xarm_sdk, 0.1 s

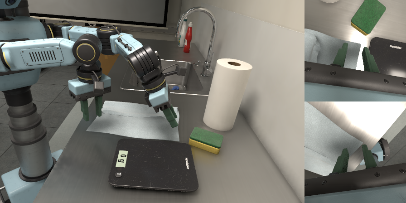R 516 102 971, -1 -1 -100, -1 -100 1, 33. L 700 280 979, 37 35 -86, 69 -72 1, 35. Camera 1020 -154 1332, -61 63 -48, 69 72 8
right.set_servo_cartesian([515.9, 101.9, 970.8, 179.6, 0.5, -0.7])
right.set_gripper_position(255)
left.set_servo_cartesian([700.1, 279.6, 978.6, 179.7, -30.5, 43.8])
left.set_gripper_position(273)

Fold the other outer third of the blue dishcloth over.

right.set_servo_cartesian([516.6, 100.9, 970.6, 179.6, 0.5, -0.7])
left.set_servo_cartesian([700.1, 279.6, 978.6, 179.5, -30.5, 44.1])
left.set_gripper_position(296)
